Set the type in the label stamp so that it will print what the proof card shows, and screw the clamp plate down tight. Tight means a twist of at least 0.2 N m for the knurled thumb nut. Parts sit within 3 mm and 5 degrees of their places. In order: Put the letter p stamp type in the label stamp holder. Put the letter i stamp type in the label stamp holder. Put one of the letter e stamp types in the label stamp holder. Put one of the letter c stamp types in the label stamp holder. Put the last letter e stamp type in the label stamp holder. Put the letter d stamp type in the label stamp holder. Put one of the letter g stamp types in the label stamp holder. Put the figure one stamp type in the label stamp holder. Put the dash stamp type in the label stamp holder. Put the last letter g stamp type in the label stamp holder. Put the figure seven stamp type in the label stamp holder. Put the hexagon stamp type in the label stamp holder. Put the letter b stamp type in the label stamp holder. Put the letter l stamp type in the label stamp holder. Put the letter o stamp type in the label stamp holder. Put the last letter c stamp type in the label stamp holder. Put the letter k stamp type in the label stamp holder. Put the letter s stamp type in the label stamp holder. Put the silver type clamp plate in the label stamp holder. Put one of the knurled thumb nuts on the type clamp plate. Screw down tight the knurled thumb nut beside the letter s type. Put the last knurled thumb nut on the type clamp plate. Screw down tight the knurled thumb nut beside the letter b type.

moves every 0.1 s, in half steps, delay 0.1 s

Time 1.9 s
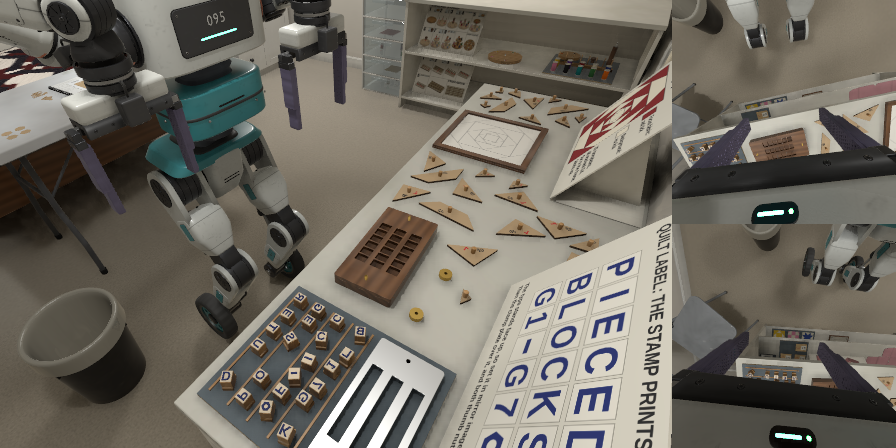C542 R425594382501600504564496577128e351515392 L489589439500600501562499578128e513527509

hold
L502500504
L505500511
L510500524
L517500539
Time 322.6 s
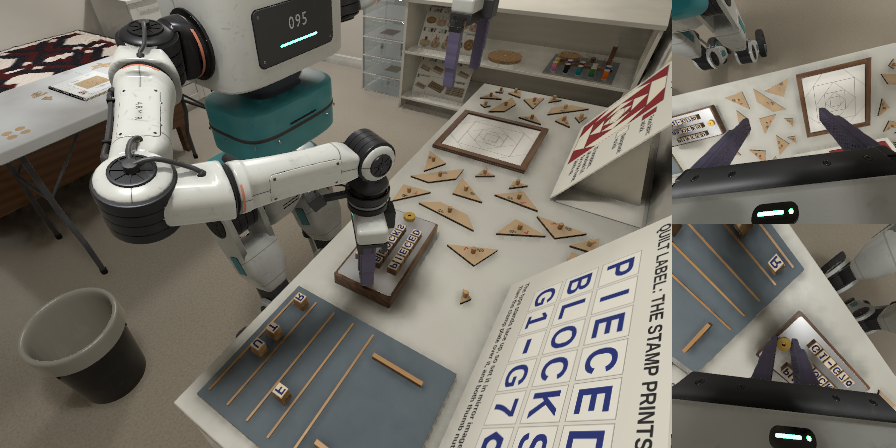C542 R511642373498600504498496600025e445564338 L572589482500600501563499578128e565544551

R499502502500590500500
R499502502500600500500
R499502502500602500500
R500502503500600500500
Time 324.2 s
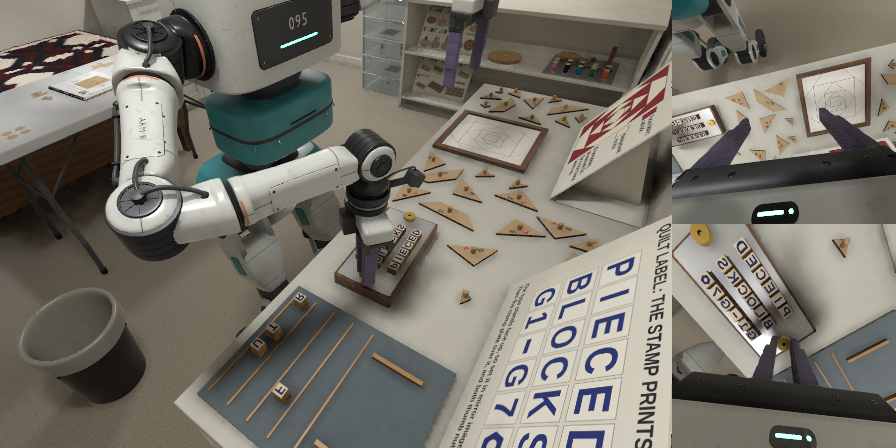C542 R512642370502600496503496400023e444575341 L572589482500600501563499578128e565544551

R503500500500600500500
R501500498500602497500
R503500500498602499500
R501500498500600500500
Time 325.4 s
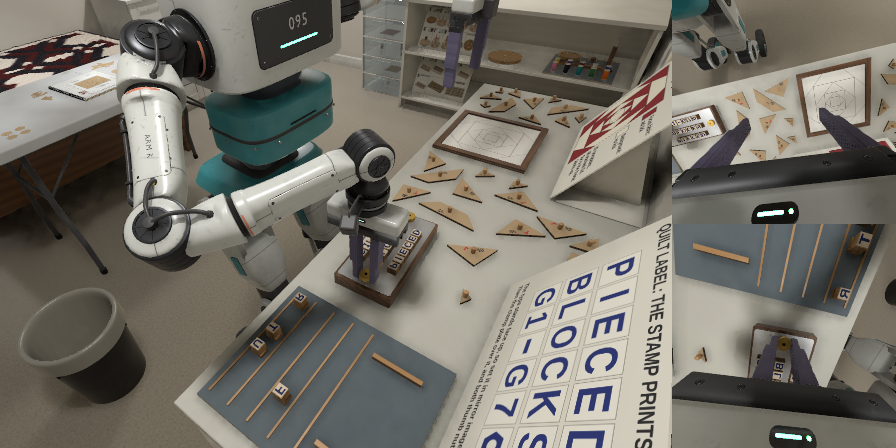C542 R510642372496600501419496559023e443586345 L572589482500600501563499578128e565544551

R500498500500556500500
R500498500500530500500
hold
hold
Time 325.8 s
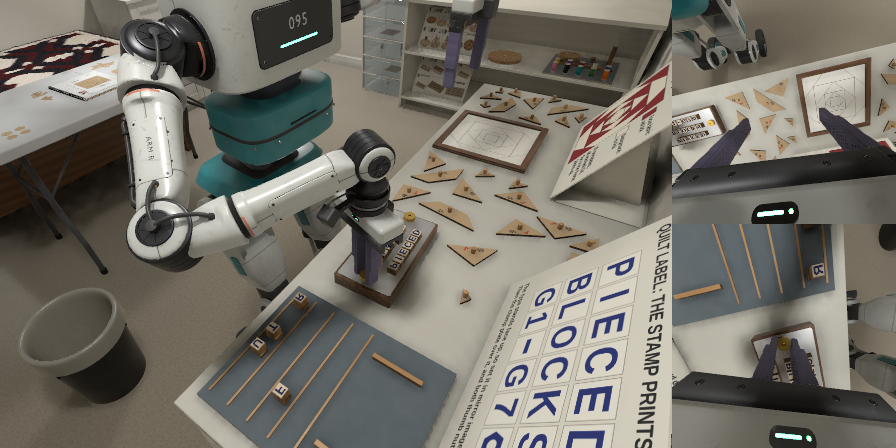C542 R511642373496600502445496583023e443587346 L572589482500600501563499578128e565544551

R500500500500500500515
R500500500500500500509
hold
hold
hold
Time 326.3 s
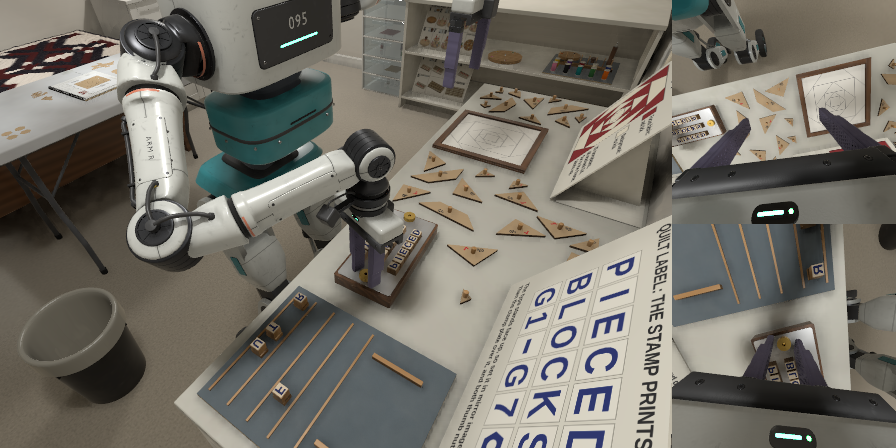C542 R511642373496600502445496583038e443587346 L572589482500600501563499578128e565544551

hold
R500500500500498500500
R499500502500486500500
R497502500500466500500
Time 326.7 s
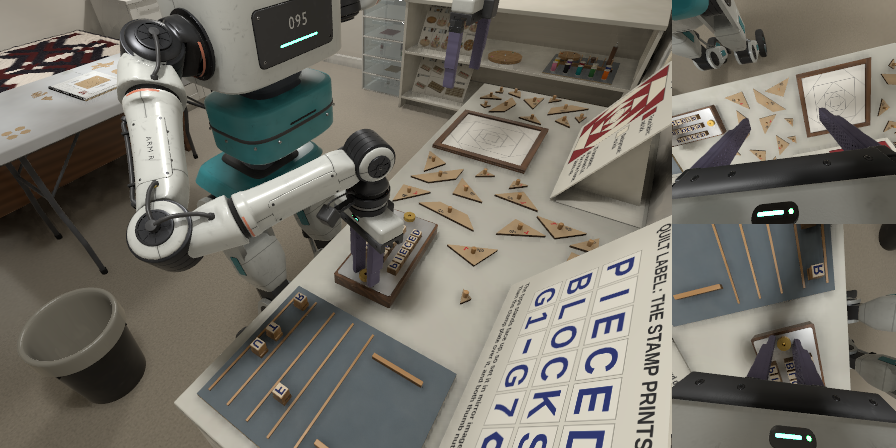C542 R511642373496600502444496583032e443587346 L572589482500600501563499578128e565544551

R498502499500436500500
R500500500500410500500
R502500501500400500500
R502500501500398500500
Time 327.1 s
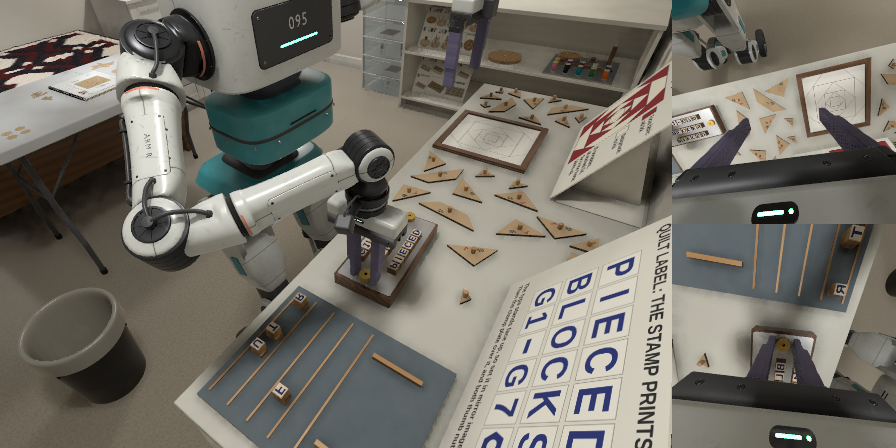C542 R510642372495600500413496549032e442585345 L572589482500600501563499578128e565544551

R501500498500398500500
R498500499500398500500
R500500500500396500500
R500500500500396500500
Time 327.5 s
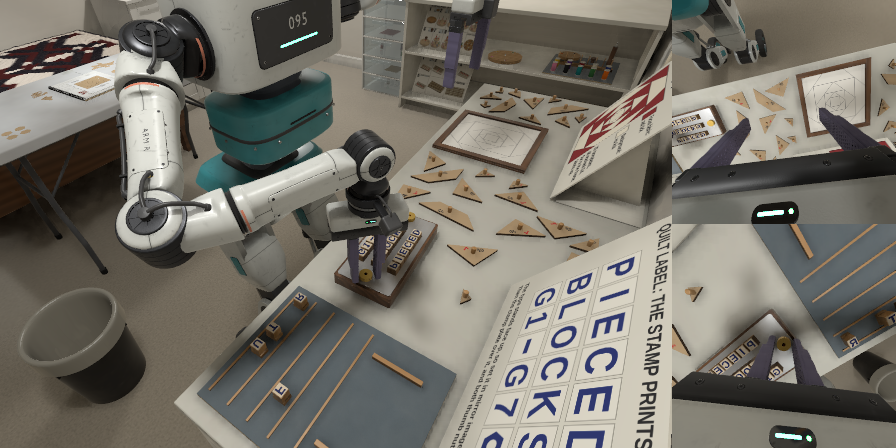C542 R510642371496600497404496473032e443581343 L572589482500600501563499578128e565544551

R500500500500398500500
R500500503502398501500
R500500500500398500500
R500500500501398498500
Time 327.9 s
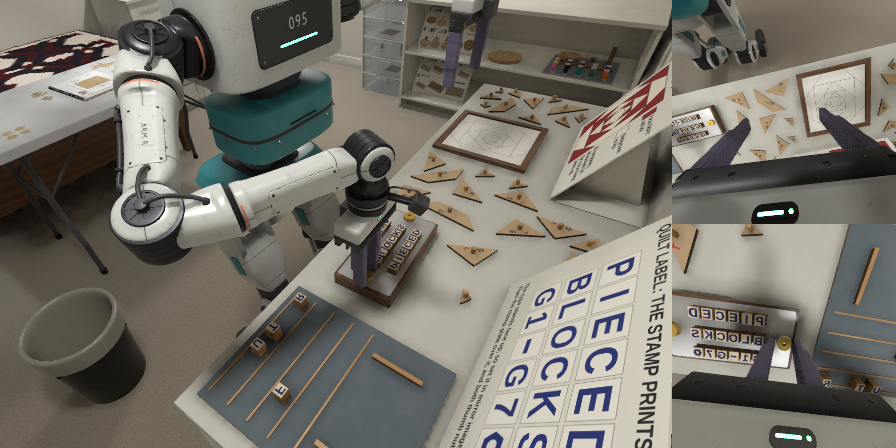C542 R511642370499600495452495412032e443577341 L572589482500600501563499578128e565544551

R500498500500396500500
R501498498500396500500
R501500498500398500500
R498500499502398501500
